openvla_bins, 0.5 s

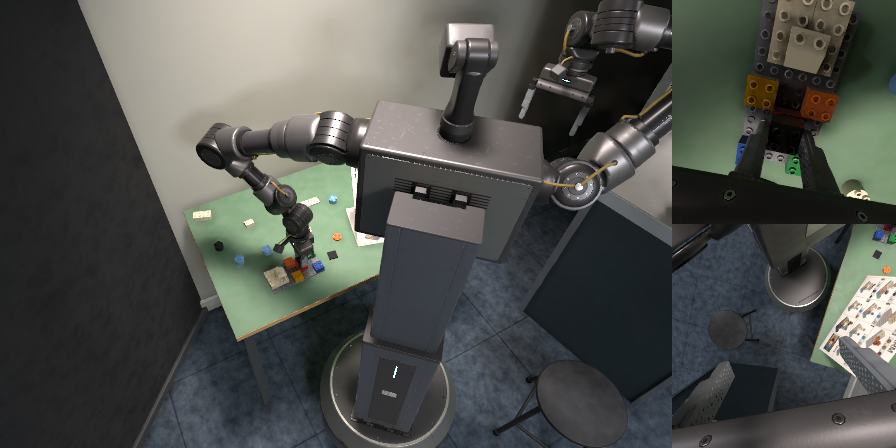R 507 -246 1070, -13 77 62, -84 -42 35, 110. L -118 120 1515, -1 66 75, -50 -66 56, 30. Base. Camera 2022, 1 -65 -76

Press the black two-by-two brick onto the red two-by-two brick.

128 128 128 128 128 128 255 128 129 131 128 128 128 0 128 128 128
